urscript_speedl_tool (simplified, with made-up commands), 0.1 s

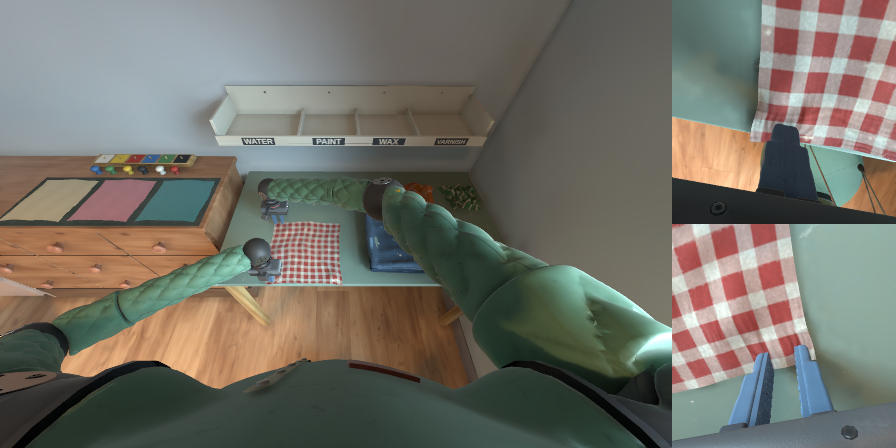R -266 836 658, 0 100 0, -100 0 0, 20. L -253 834 370, 0 100 0, 100 0 0, 0. Base. Head 0 52. Camera 1621, 0 79 61, 100 0 0

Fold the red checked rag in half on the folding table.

right: speedl(in_tool([0.001, -0.007, 0.019, 0.00, 0.00, 0.00]), a=5)
right: rq_move(167)
left: speedl(in_tool([0.004, 0.004, 0.014, 0.00, 0.00, 0.00]), a=5)
left: rq_move(167)
set_base([0.000, 0.000, 0.00])
set_head([0.00, 0.00])
